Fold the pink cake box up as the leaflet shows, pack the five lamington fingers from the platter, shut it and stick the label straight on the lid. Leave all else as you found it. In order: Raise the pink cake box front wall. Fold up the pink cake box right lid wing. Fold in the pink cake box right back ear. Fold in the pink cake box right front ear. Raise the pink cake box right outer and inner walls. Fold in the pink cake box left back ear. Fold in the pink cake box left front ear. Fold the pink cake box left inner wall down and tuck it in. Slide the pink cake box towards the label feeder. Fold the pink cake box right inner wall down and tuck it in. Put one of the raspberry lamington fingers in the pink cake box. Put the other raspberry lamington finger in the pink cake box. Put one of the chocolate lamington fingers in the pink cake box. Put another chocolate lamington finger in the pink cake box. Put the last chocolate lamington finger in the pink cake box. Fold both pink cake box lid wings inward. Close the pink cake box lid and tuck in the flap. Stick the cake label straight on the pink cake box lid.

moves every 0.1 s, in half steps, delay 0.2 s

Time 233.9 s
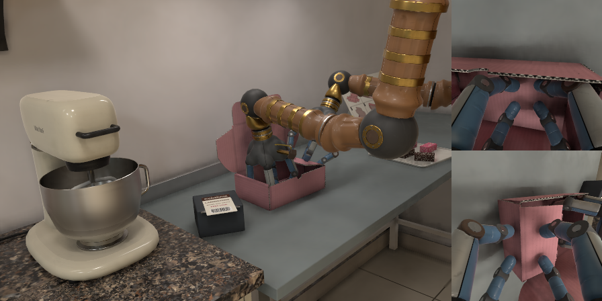C516 R558602564450578464414456525065t500458679i542500679m500543679r458500679e684552538 L529617538517598511486514402041t500530679i530500679m500470679r470500679e577554445

R500502494510498497500
R497502490522498495500e492506476
R497504490526500492500i501498500e485510457 Lt500507503r497500501
R497504490524500492500e481508457
R495504492519502489500i502498500e465508448
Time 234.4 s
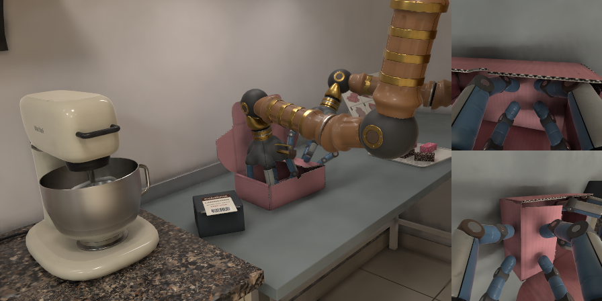C516 R558602564451582469413456521065t500458679i542500679m500543679r458500679e683553535 L529617538517598511486514402041t500530679i530500679m500470679r470501679e577554445

R496504494515502485500e435508422 Lr497500501
R497506492513502483500e413504397
R497510490515502481500i501500501e411496397
R495508490517502479500
